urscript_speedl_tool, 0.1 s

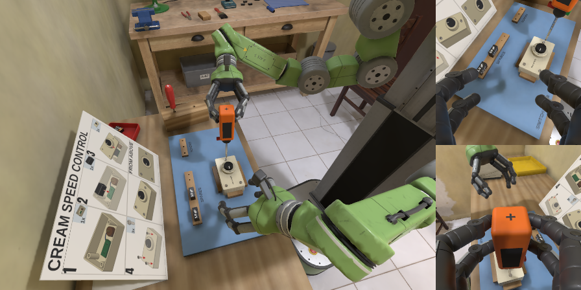R 20 401 444, 0 42 -91, -100 -1 -1, 35, tips 19 -23 145, 18 28 147, -18 28 147, -18 -23 145. L 49 465 222, -44 71 55, 78 0 63, 74, tips 18 45 146, 18 -45 146, -18 -45 146, -18 45 146. Base. Camera 655, -1 77 64, 100 2 0

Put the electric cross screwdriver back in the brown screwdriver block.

speedl(in_tool([0.062, 0.013, -0.046, -0.08, 0.00, 0.04]), a=5) # right
rq_move(214) # right
set_thumb([0.000, 0.000, 0.000]) # right
set_index([0.000, 0.000, 0.000]) # right
set_middle([0.000, 0.000, 0.000]) # right
set_ring([0.000, 0.000, 0.000]) # right
speedl(in_tool([0.000, 0.000, 0.000, 0.00, 0.00, 0.00]), a=5) # left
rq_move(104) # left
set_thumb([0.000, 0.000, 0.000]) # left
set_index([0.000, 0.000, 0.000]) # left
set_middle([0.000, 0.000, 0.000]) # left
set_ring([0.000, 0.000, 0.000]) # left
set_base([0.000, 0.000, 0.00])
